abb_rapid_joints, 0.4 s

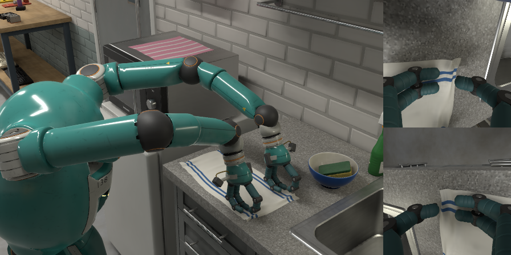R joints 117 24 -108 74 -87 73 117, 571 -38 16, 29 -29 -91, -65 64 -41, 20, tips 0 -19 129, 12 18 131, -12 18 131. L joints 106 38 -103 58 -64 47 -9, 679 72 19, 32 -30 -90, 65 -63 43, 20, tips 0 19 130, 12 -18 130, -12 -18 131. Torso joints 468. Camera 600 -1042 805, -16 87 -46, 99 17 -2
T_ROB_R: MoveAbsJ [116.8,24.2,-108.1,73.7,-87.2,73.4,116.9], vmax, fine, tool0;
T_ROB_R: g_MoveTo 20.2;
T_ROB_R: Set_thumb [0.0,-19.3,129.5];
T_ROB_R: Set_index [11.5,17.9,130.6];
T_ROB_R: Set_middle [-11.5,18.0,130.6];
T_ROB_L: MoveAbsJ [106.0,37.7,-102.5,58.1,-63.8,46.8,-8.6], vmax, fine, tool0;
T_ROB_L: g_MoveTo 19.9;
T_ROB_L: Set_thumb [0.0,19.0,129.5];
T_ROB_L: Set_index [11.5,-17.9,130.4];
T_ROB_L: Set_middle [-11.5,-18.1,130.5];
Set_torso [467.6];

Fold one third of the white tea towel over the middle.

T_ROB_R: MoveAbsJ [119.1,24.7,-106.6,75.0,-85.5,75.6,117.2], vmax, fine, tool0;
T_ROB_R: Set_thumb [0.0,-19.6,129.6];
T_ROB_R: Set_index [11.5,18.0,130.5];
T_ROB_R: Set_middle [-11.5,18.1,130.8];
T_ROB_L: MoveAbsJ [108.4,41.1,-102.6,62.7,-64.0,48.1,-6.9], vmax, fine, tool0;
T_ROB_L: Set_thumb [0.0,19.5,129.7];
T_ROB_L: Set_index [11.5,-18.1,130.4];
T_ROB_L: Set_middle [-11.5,-18.1,130.7];
